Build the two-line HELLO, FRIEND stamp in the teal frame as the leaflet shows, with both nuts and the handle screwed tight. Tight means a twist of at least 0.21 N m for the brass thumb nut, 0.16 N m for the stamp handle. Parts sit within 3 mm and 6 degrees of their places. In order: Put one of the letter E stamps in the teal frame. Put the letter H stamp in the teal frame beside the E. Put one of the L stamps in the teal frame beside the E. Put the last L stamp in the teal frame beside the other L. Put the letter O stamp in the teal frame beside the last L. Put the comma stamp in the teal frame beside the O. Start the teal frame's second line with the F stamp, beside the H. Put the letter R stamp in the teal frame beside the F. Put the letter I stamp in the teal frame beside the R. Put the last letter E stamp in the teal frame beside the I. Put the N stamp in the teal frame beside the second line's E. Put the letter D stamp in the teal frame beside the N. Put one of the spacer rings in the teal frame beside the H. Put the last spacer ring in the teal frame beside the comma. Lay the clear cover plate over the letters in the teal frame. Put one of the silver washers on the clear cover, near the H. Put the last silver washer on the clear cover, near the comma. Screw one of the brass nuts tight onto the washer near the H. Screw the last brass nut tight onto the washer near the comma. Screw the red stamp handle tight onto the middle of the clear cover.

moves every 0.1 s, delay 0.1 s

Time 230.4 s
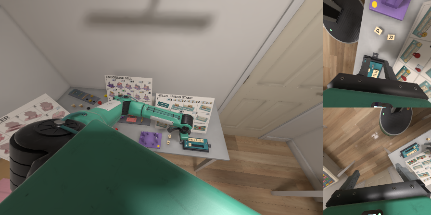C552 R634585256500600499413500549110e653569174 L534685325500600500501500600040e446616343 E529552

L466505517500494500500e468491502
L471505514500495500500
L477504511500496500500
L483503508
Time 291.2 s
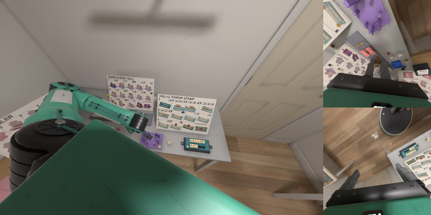C552 R634586257500600499413500549110e653569174 L462655332470586541420500440017e392590339 E529552

L547510487501515500500e549528514
L548510487501515500500e549525511
L548509488501516500500e550522509
L549509488501516500500e549518507
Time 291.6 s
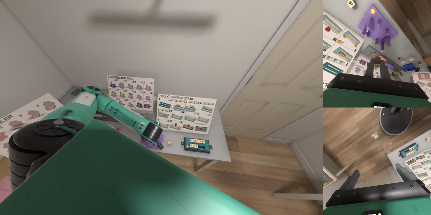C552 R634586257500600499413500549110e653569174 L483659326478585548409500459017e414602345 E529552

L547510488501515500500e547515505
L546509488501515500500e545511503
L545511488501515499500e543510502
L546513488501515499500e542508500
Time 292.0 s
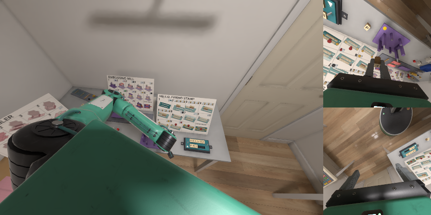C552 R634587257500600499413500549110e653569173 L503664321489584553402499481017e434609347 E529552

L542520490500514500500e537508497
L537528492500514500500e530508495
L529536495500512499500e521510494
L522539496500510499500e515510492
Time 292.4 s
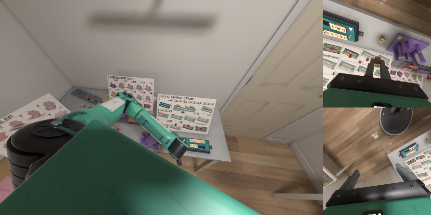C552 R634587257500600499413500549110e652569174 L521672317500584555400499502017e450613346 E529552

L515536498499508499500e511509493
L511529498499506499500e508507494
L508522498500504500500e507506495
L506516497500503500500
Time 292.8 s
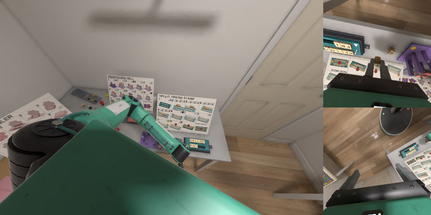C552 R634586257500600499413500549110e653569174 L530687316507584554401500514017e456617343 E529552

L502515497
L500515498
L499513499
L498509500
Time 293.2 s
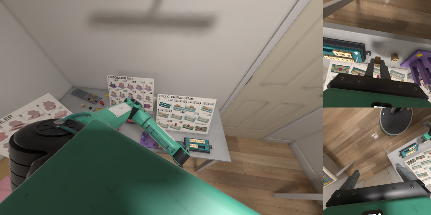C552 R634586257500600499413500549110e653569174 L532694315509584554401500516017e457620340 E529552

L498506500
L499504500
hold
hold
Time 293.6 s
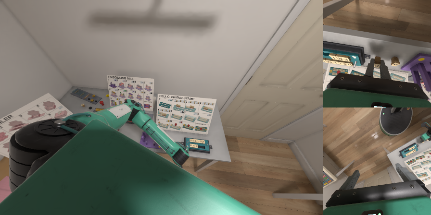C552 R634586257500600499413500549110e653569174 L532698315509584554401500516017e457621339 E529552

hold
hold
L499500500
hold
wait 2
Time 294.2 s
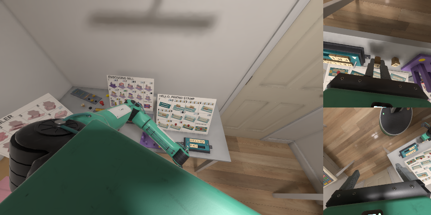C552 R634586257500600499413500549110e653569174 L532698315509584554401500516017e457621339 E529552

hold
hold
L498499500
hold
L498499500
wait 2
L499501500
L498504500e502498501
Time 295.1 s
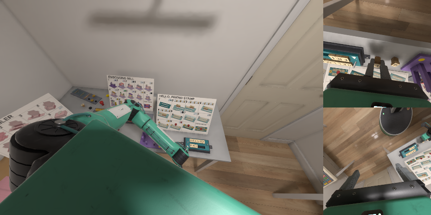C552 R634586257500600499413500549110e653569174 L531698315509584554401500516017e457621339 E529552

L498506500
L499506500
L499506499
L498505500
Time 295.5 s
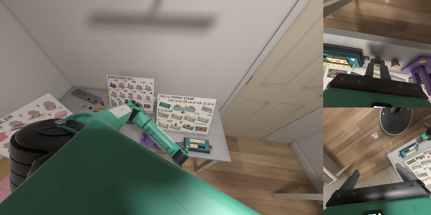C552 R634586257500600499413500549110e653569174 L531700316509584554401500516017e457621339 E529552

L498505500
L498504500
hold
hold
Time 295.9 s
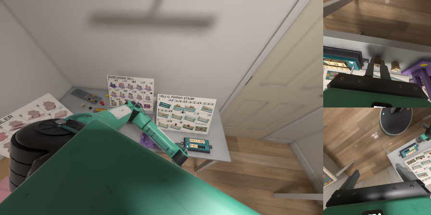C552 R634586257500600499413500549110e653569174 L531703316509584554401500516017e457622338 E529552

hold
hold
hold
L498501500500500500519
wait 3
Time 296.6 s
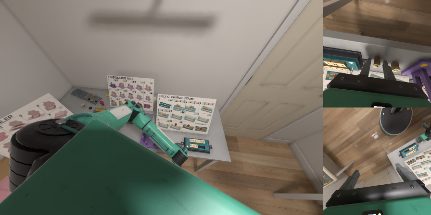C552 R634586257500600499413500549110e653569174 L531703316509584554401500517036e457622338 E529552

hold
hold
L498492497499501500504
L498486495497502500500
L499486495496506501500
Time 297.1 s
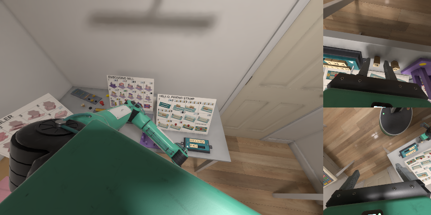C552 R634586257500600499413500549110e653569174 L531701315509584553402500517040e457622338 E529552

L501490497495511501500e497486512
L501493498494514501500e496483514
L500494499494516502500e494482514
L500495499495517502500e495483513
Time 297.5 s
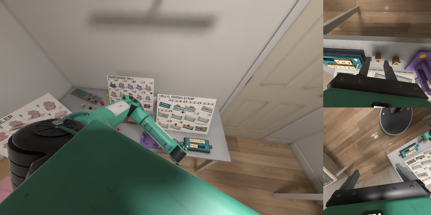C552 R634586257500600499413500549110e653569174 L531697314515588544406500533040e455617343 E529552

L501496500495516502500e496483512
L501497500495516503500e497483511
L500496499495517503500e498482511
L499496499495517503500
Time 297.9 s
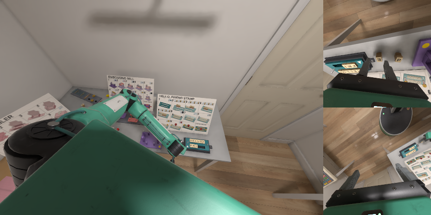C552 R634586256500600499413500549110e653569174 L532696314521592533417499555040e453610348 E529552

L499497500495516504500
L499498500495516504500
L499498500496516504500
L499497500496517504500e508480509
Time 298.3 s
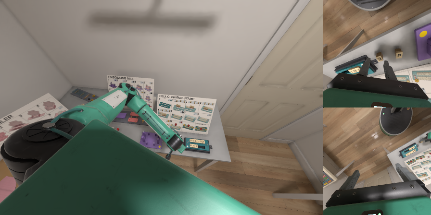C552 R634586256500600499413500549110e653569174 L532695314523595521433500574040e453603352 E529552

L499498499497517505500
L498498500497516505500
L498497500497516505500
L498496501497517505500
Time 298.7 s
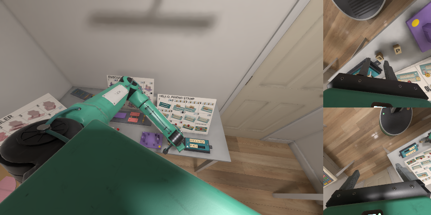C552 R634586256500600499413500549110e653569174 L532694314520597512453499588040e456595355 E529552

L497497501498517506500e515480506
L498497502498516506500
L498497502498516506500e511488503
L498497501499516506500e505495501
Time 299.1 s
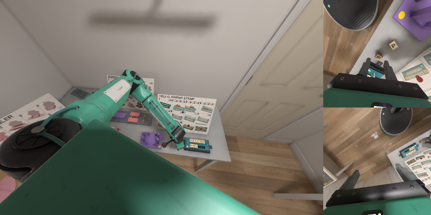C552 R634586256500600499413500549110e653569173 L532693314514599504476499597040e461587357 E529552

L497497501499516506500e507494501
L497497502500516505500e511490501
L498497501500516505500e509495500
L498497501500514505500e503502499
